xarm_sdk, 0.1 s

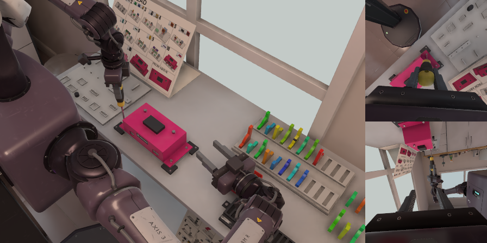R 374 -269 237, 14 99 -6, -99 14 4, 50. L 375 116 195, 0 0 -100, 72 70 0, 31. Base. Camera -76 -599 1038, 46 44 -77, 69 -73 0
right.set_servo_cartesian([373.9, -269.1, 236.8, 141.8, 85.9, -136.2])
right.set_gripper_position(388)
left.set_servo_cartesian([375.3, 115.8, 195.0, 180.0, -0.3, 134.2])
left.set_gripper_position(239)
base.move(0.0, 0.0, 0.0)

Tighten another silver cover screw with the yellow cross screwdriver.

right.set_servo_cartesian([373.8, -269.1, 236.8, 141.8, 85.9, -136.2])
left.set_servo_cartesian([375.2, 115.6, 193.3, 180.0, -0.3, 134.1])
left.set_gripper_position(1)
